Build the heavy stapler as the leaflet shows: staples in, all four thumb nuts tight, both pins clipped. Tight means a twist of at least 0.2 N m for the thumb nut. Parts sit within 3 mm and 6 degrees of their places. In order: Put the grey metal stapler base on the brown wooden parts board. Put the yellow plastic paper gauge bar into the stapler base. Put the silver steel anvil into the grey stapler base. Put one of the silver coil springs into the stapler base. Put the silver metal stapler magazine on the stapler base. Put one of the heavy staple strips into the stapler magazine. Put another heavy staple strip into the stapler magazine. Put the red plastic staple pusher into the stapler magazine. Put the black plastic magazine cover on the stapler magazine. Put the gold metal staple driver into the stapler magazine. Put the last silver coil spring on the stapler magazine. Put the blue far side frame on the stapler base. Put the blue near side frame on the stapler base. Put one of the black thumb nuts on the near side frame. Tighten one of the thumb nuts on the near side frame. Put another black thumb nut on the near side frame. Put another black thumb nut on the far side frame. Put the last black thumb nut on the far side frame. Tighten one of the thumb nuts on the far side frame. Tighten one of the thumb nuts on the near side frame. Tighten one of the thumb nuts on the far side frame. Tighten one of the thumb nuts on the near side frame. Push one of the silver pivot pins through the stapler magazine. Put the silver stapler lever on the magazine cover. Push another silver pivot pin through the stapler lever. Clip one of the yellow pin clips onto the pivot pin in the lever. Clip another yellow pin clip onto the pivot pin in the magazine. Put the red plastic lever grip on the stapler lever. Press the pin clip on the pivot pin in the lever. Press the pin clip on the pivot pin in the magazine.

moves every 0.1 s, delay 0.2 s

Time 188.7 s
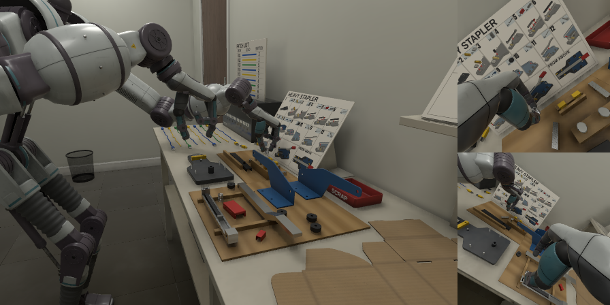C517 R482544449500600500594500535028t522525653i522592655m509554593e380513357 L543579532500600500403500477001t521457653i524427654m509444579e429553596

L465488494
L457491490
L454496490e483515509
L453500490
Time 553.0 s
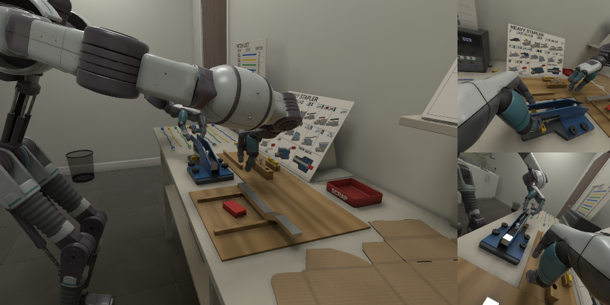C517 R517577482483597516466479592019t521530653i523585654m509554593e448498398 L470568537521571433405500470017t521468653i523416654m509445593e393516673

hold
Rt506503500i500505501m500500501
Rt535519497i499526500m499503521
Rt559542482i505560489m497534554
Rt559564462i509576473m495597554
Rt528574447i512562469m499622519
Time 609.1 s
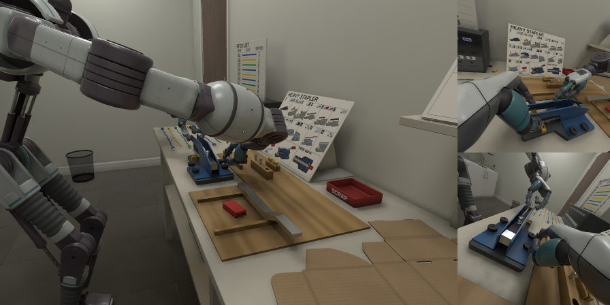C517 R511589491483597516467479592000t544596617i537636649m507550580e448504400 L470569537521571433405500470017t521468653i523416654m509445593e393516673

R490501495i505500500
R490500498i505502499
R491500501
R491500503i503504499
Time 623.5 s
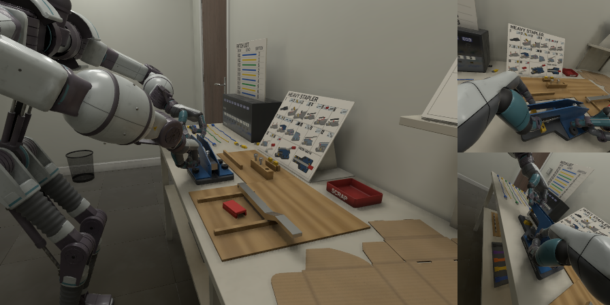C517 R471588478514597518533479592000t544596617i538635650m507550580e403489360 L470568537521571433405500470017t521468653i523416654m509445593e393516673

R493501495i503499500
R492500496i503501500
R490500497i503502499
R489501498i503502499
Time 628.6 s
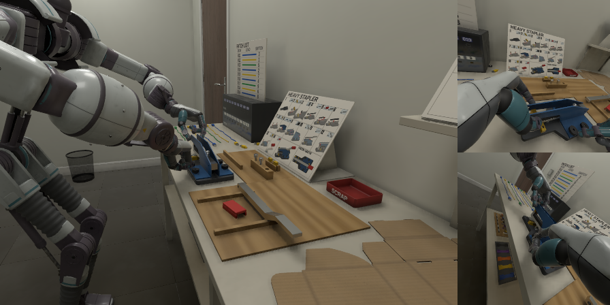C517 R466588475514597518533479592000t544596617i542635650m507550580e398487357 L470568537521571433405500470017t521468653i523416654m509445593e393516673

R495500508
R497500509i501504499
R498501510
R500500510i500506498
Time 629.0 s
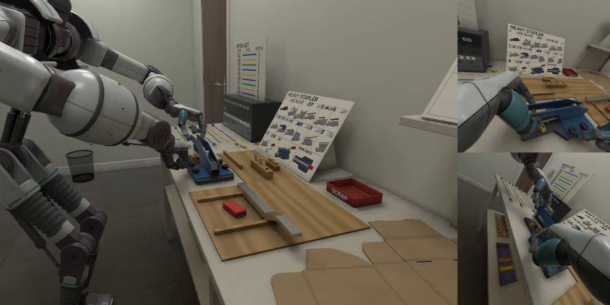C517 R464588477514597518532479592000t544596617i540632651m507550580e398488357 L470568537521571433405500470017t521468653i523416654m509445593e393516673

R502500509i500507498
R503500507i499506498
R504500506i499506498
R504500505i498505498e508499503
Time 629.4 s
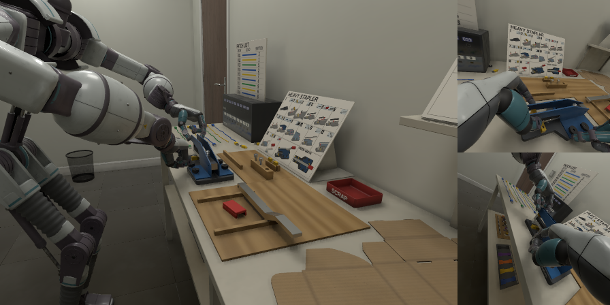C517 R463588481513598518532479592000t544596617i541636650m507550580e400489358 L470568537521571433405500470017t521468653i523416654m509445593e393516673

R505500505
R506499505
R508499504i498500499
R508500503i498499500
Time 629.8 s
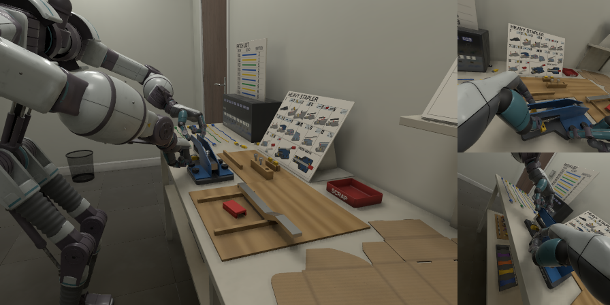C517 R464588483513598518532479592000t544596617i541640648m507550580e403489360 L470568537521571433405500470017t521468653i523416654m509445593e393517673

R507501502i499498501
R508500501i499498501
R508500500i499496501
R508500498i500496501
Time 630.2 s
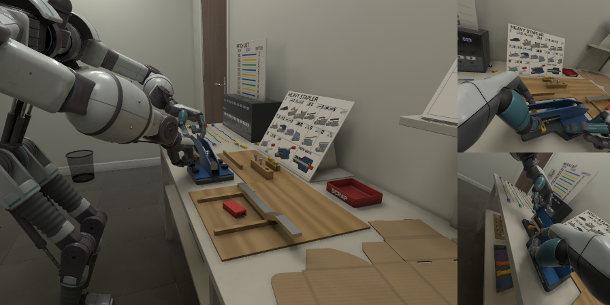C517 R467588485513598518532479592000t544596617i540641648m507550580e406490361 L470568537521571433405500470017t521468653i523416654m509445593e393517673

R507500496i500496501
R505500495
R504500494i500497502
R504501493
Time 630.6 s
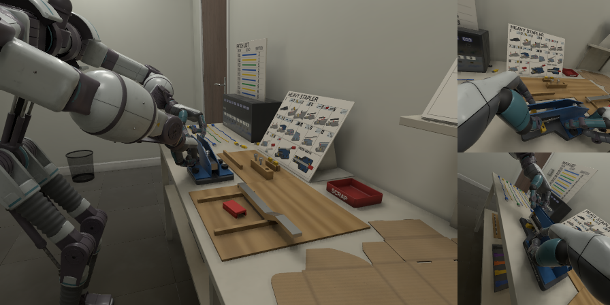C517 R471588484514597518532479592000t544596617i540638648m507550580e407489362 L470568537521571433405500470017t521468653i523416654m509445593e393517673

R503501492i499495502
R502501491i499493503
R500501491
R498501492i500492503
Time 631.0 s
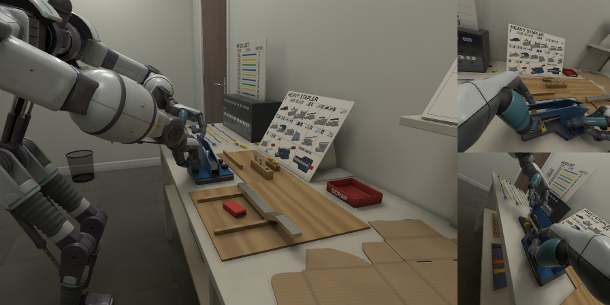C517 R472588482514597518532479592000t544596617i540640648m507550580e406489361 L470568537521571433405500470017t521468653i523416654m509445593e393517673

R496501493
R495500493i501493502
R494500493i502494502
R493500494i503497501
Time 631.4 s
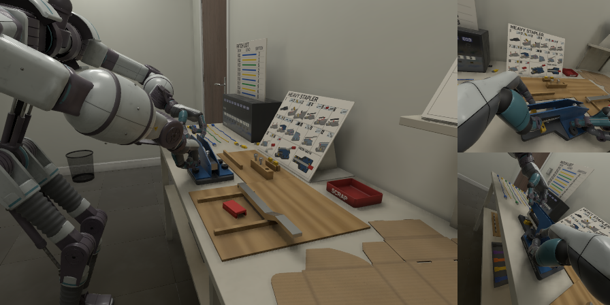C517 R472588479514597518533479592000t544596617i538635650m507550580e404488360 L470568537521571433405500470017t521468653i523416654m509445593e393517673

R493500496
R492500497i503501500
R491500498i503502499
R490501499i503502499
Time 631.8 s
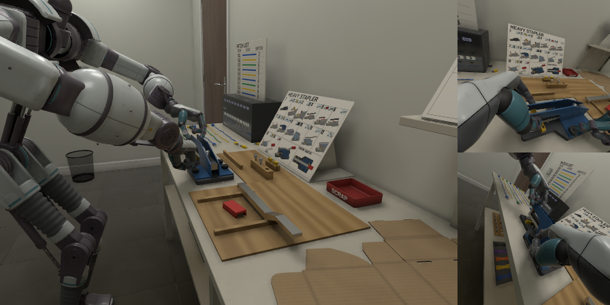C517 R470588476514597518533479592000t544596617i539631652m507550580e401488358 L470568537521571433405500470017t521468653i523416654m509445593e393517673

R491500500i500504498
R492501501
Ri499503499
R499500501
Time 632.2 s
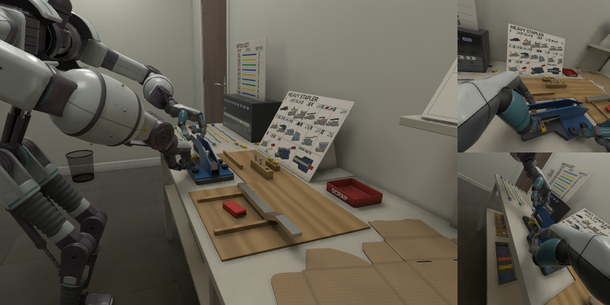C517 R466588476514597518532479592000t544596617i541634650m507550580e398487357 L470568537521571433405500470017t521468653i523416654m509445593e393517673

hold
R500500501i500503499
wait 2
R498500503i500504499
R496499506i500505499
R495500508
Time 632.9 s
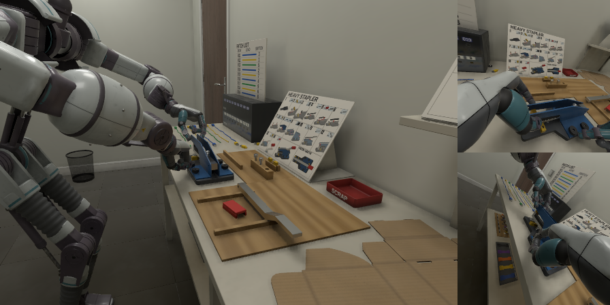C517 R465588476514597518532479592000t544596617i540634650m507550580e398487357 L470568537521571433405500470017t521468653i523416654m509445593e393517673

R497500509
R499501510i502509496
R501500510i502510496
R502500509i500507497
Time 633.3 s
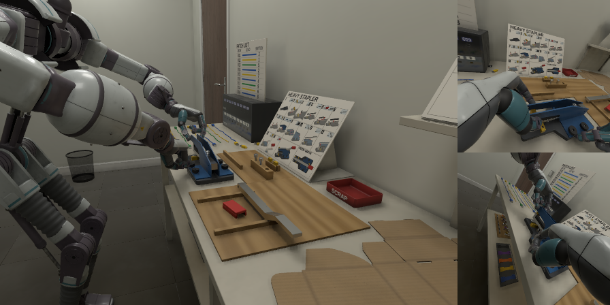C517 R463588478514597518532478592000t544596617i539632652m507550580e398488357 L469568537521571433405500470017t521468653i523416654m509445593e393517673

R502500507i499506497
R503500505i498504498
R504500505
R505500505i498501499e508499504
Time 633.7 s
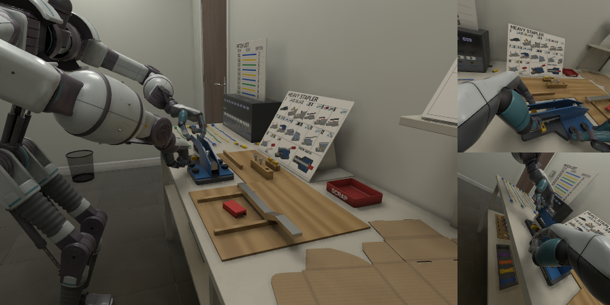C517 R463588482513598518532479592000t544596617i542639649m507550580e401489359 L470568537521571433405500470017t521468653i523416654m509445593e393517673

R506500505
R507500504i498499500
R506500504
R506499502
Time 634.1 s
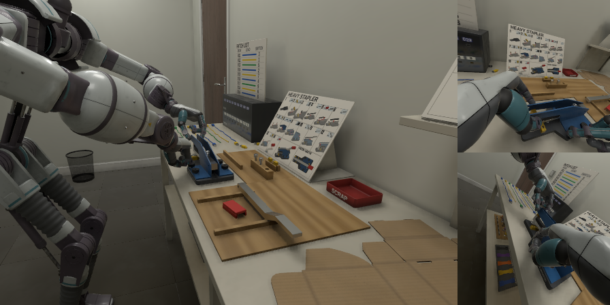C517 R465588484514597518532479592000t544596617i541641647m507550580e404489360 L470568537521571433405500470017t521468653i523416654m509445593e393516673

R507500501
R508500499i500498501
R508500498
R507500496i500497501
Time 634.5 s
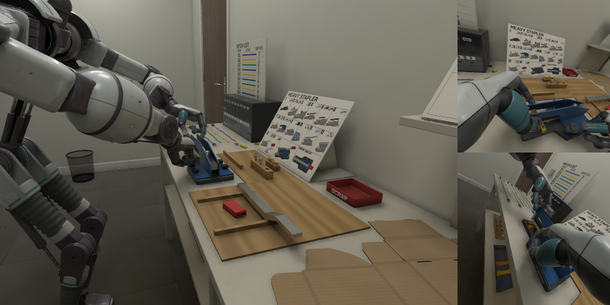C517 R468588485513598518532479592000t544596617i540640647m507550580e406489361 L470568537521571433405500470017t521468653i523416654m509445593e393517673

R505500495i500497502
R505500494i500496502
R504500493
R503501492i499494503
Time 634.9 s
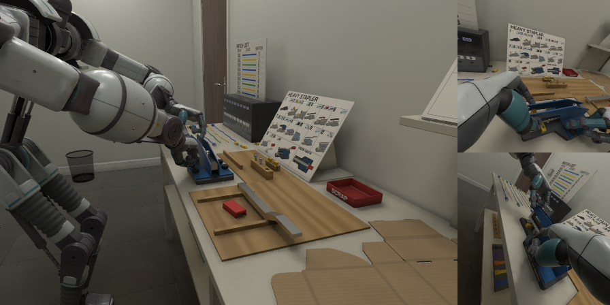C517 R470588484513597518532479592000t544596617i540640648m507550580e407489361 L470568537521571433405500470017t521468653i523416654m509445593e393517673

R501501492i499493503
R500501492
R498501492
R497501492i501493503
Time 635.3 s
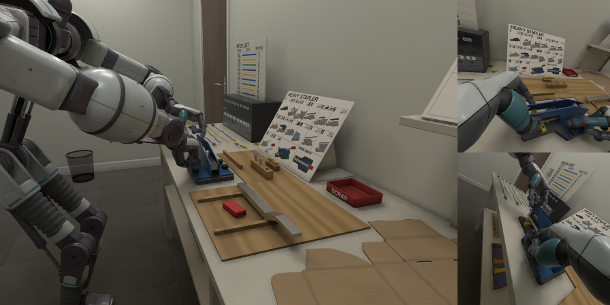C517 R472588481514597518532479592000t544596617i540640648m507550580e406488361 L470568538521571433405500470017t521468653i523416654m509445593e393517673

R495501493i501492503
R494501493i502493502
R494501494i503495501
R493501495i503496501
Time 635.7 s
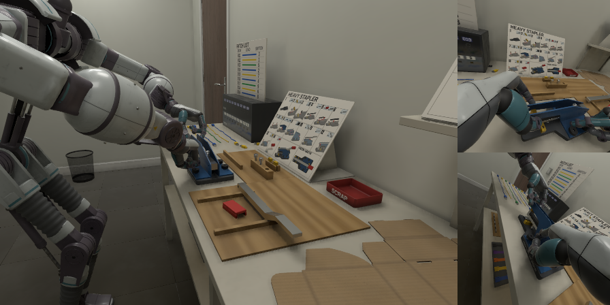C517 R471588478514597518533479592000t544596617i538636650m507550580e403488360 L470569537521571433405500470017t521468653i523416654m509445593e393517673

R492500496i503499500
R490501497i503500499
R491501498i501504498
R491501501i499506498
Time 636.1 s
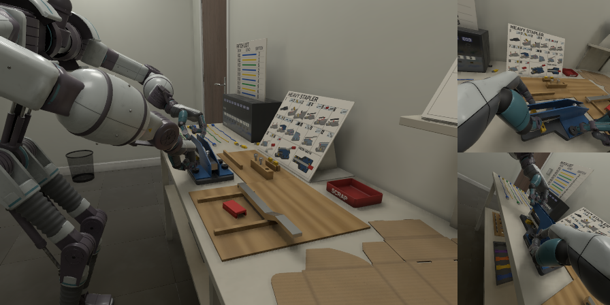C517 R469588476514597518533479592000t544596617i540630652m507550580e400487358 L470568537521571433405500470017t521468653i523416654m509445593e393517673

R491500503
R492500504i499501500
R494500506i500502499
R496500508i501503499
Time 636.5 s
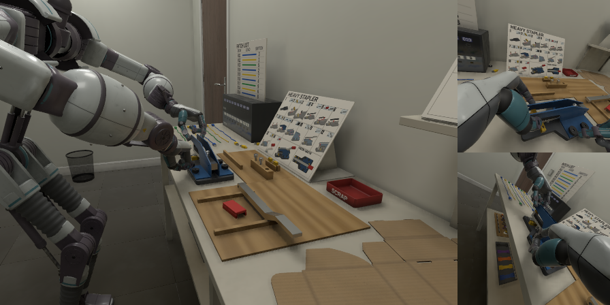C517 R465588476514597518532479592000t544596617i540634650m507550580e398487357 L470568537521571433405500470017t521468653i523416654m509445593e393517673

R498500509i501504499
R500500509
R501500509i500506498
R502500508i500507498
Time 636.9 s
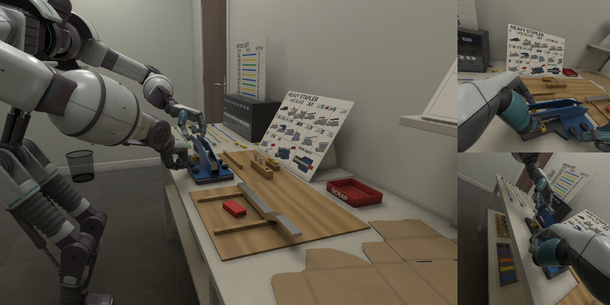C517 R463588478513598518532479592000t544596617i540632651m507550580e399488358 L470568537521571433405500470017t521468653i523416654m509445593e393517673

R503500507i499506498
R503499506i499506498e508499504
R504499506i498505498
R506499506
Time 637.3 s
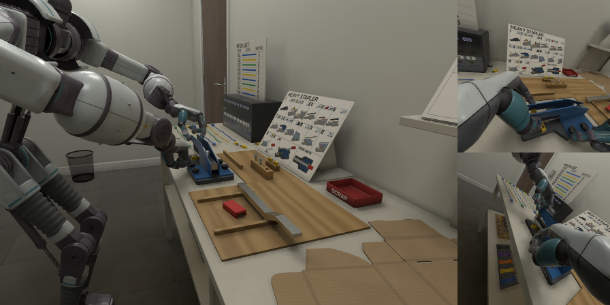C517 R463588482513598518532479592000t544596617i541636650m507550580e402489359 L470568537521571433405500470017t521468653i523416654m509445593e393517673

R506500505i498502499
R507500503
R506500502i500497501
R507499501
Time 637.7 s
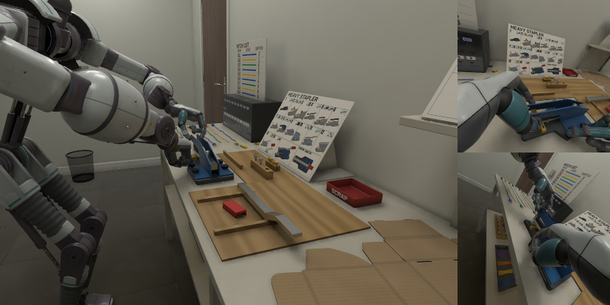C517 R465588484513598518532479592000t544596617i540641648m507550580e405489360 L470568537521571433405500470017t521468653i523416654m509445593e393517673

R507499500i499497501
R508500499i499497501
R508501498i498496501
R507501496i499496501
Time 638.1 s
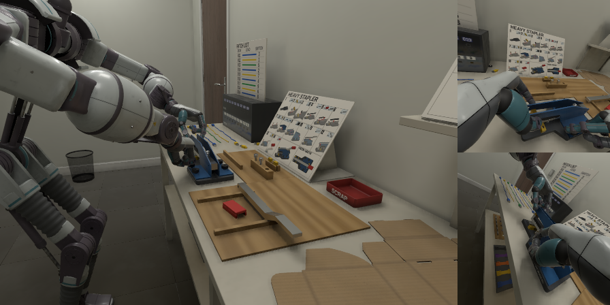C517 R468588485514597518532479592000t544596617i541639648m507550580e407489361 L470568537521571433405500470017t521468653i523416654m509445593e393517673

R505501495i499496502
R503501496i499495502
hold
Ri498494502
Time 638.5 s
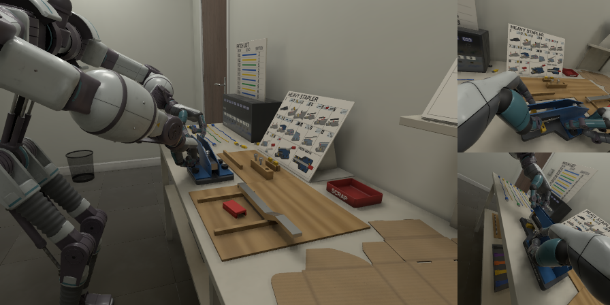C517 R470588484513597518532479592000t544596617i541639648m507550580e407489362 L470568537521571433405500470017t521468653i523416654m509445593e393517673

Ri498493503
hold
Ri499493503
Ri499493503
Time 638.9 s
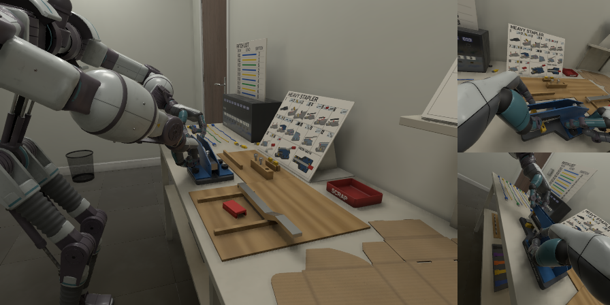C517 R471588484513597518532479592000t544596617i540638649m507550580e407489362 L470568537521571433405500470017t521468653i523416654m509445593e393517673

Ri499492503
R501501497
R502502495i500492502
R502502493
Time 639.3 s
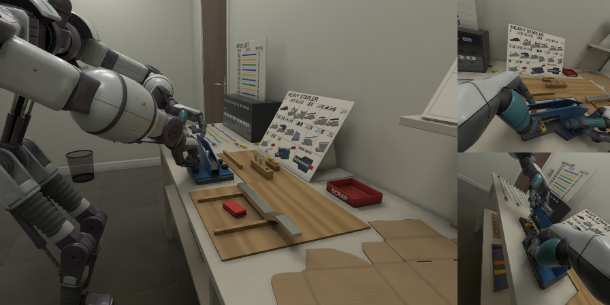C517 R471588484514597518532478592000t544596617i539638649m507550580e407489362 L470568537521571433405500470017t521468653i523416654m509445593e393517673

R501502492i500492502
R500501491
R498501491i501493502
R497501492
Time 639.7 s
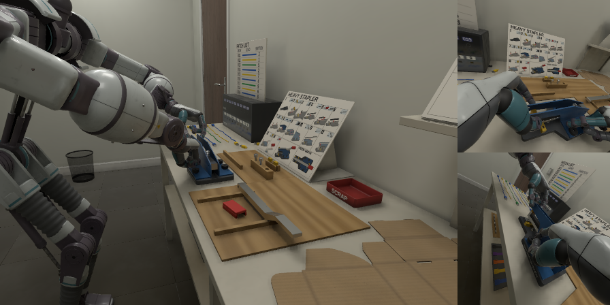C517 R472588482514597518533479592000t544596617i539635649m507550580e407488361 L470569537521571433405500470017t521468653i523416654m509445593e393517673

R496500493i502495502
R495500494i503497502
R495500495i503500501
R494500495i503500500
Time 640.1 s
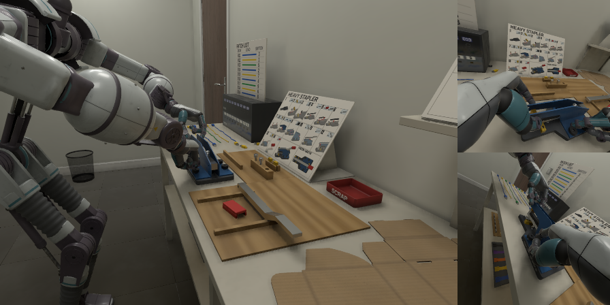C517 R471588478514597518533479592000t544596617i538631651m507550580e404488360 L470568537521571433405500470017t521468653i523416654m509445593e393517673

R493499496
R491499497
R491499498i501505498
R491500500i499506498
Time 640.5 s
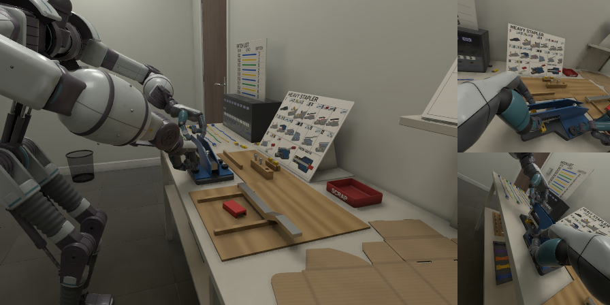C517 R469588476513598518533479592000t544596617i540630652m507550580e401487359 L470568537521571433405500470017t521468653i523416654m509445593e393517673

R492500502
R492500504i499504499
R493500505
R494500507i501505498
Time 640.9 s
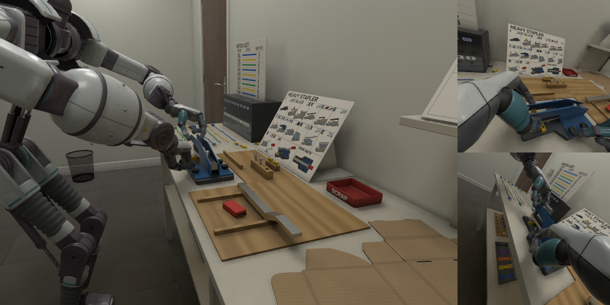C517 R466588476514597518532479592000t544596617i540633651m507550580e399487358 L470568537521571433405500470017t521468653i523416654m509445593e393517673

R496500509
R498500510i502507497
R500501510i502509497
R502501509i501509497
